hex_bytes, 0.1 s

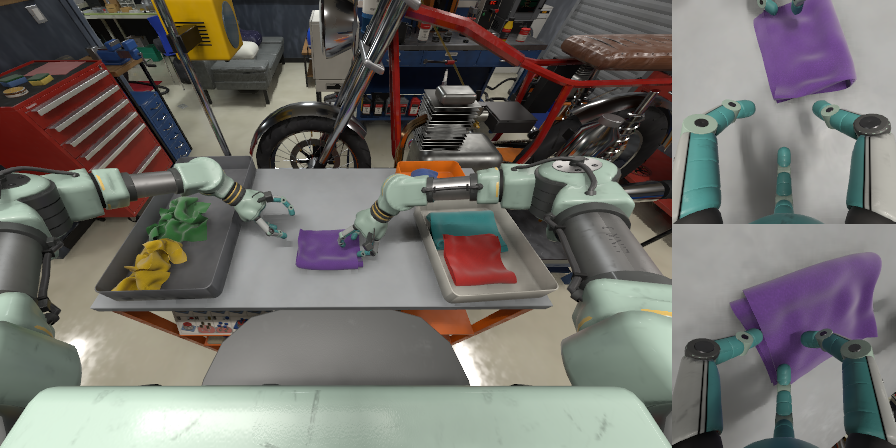R 50 581 372, -42 91 -3, -64 -27 72, 48, tips 0 -36 145, 26 15 145, -26 15 145. L -165 543 419, 61 79 0, 21 -16 -96, 74, tips 0 45 147, 39 -22 147, -39 -22 146. Base. Head 0 52. Camera 1488, 0 79 61, 100 0 0

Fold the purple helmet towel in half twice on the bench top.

7FB7FF80D81681380D9768007AE81688084C82778084C8278008008008008008007B1800800800800800800800800800800800800800800
